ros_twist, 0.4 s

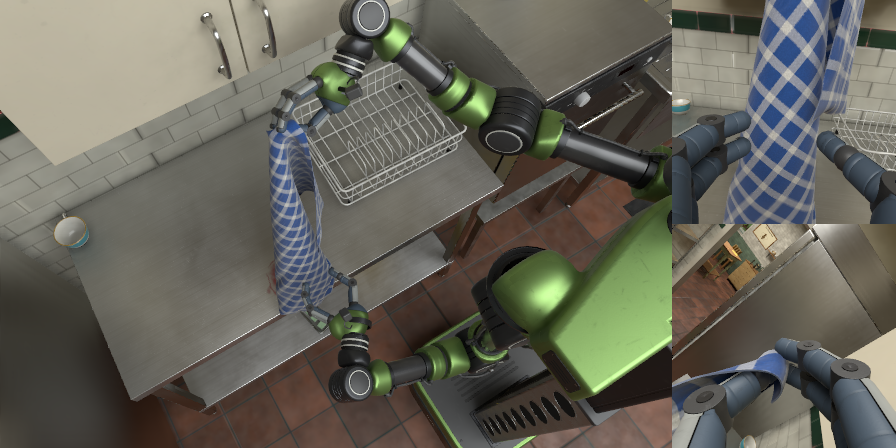R 529 417 1576, -19 98 -2, 51 12 85, 0, tips 0 -6 145, 12 2 147, -12 3 147. L 375 454 1178, 100 5 -3, 5 -100 0, 52, tips 0 35 145, 12 -34 146, -12 -34 147. Camera 12 596 2360, 36 -19 -91, -51 -86 -3

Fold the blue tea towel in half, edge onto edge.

right_twist: {linear: {x: 0.000, y: 0.000, z: 0.000}, angular: {x: 0.00, y: 0.00, z: 0.00}}
right_gripper: {position: 0.000}
right_thumb: {thumb_x: 0.000, thumb_y: 0.000, thumb_z: 0.000}
right_index: {index_x: 0.000, index_y: 0.000, index_z: 0.000}
right_middle: {middle_x: 0.000, middle_y: 0.000, middle_z: 0.000}
left_twist: {linear: {x: 0.000, y: 0.000, z: 0.000}, angular: {x: 0.00, y: 0.00, z: 0.00}}
left_gripper: {position: 0.052}
left_thumb: {thumb_x: 0.000, thumb_y: 0.000, thumb_z: 0.000}
left_index: {index_x: 0.000, index_y: 0.000, index_z: 0.000}
left_middle: {middle_x: 0.000, middle_y: 0.000, middle_z: 0.000}
